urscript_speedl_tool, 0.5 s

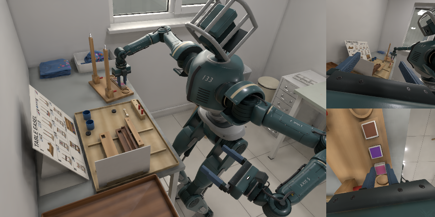R -216 827 1317, 0 100 0, 80 0 60, 29. L 200 574 497, -73 -14 67, 68 0 74, 110. Base. Camera 876, 4 61 79, 100 -6 0

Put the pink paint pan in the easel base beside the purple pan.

speedl(in_tool([0.000, -0.002, 0.010, 0.00, 0.00, 0.00]), a=5) # right
rq_move(201) # right
speedl(in_tool([0.000, 0.000, 0.000, 0.00, 0.00, 0.00]), a=5) # left
rq_move(0) # left
set_base([0.000, 0.000, 0.000])
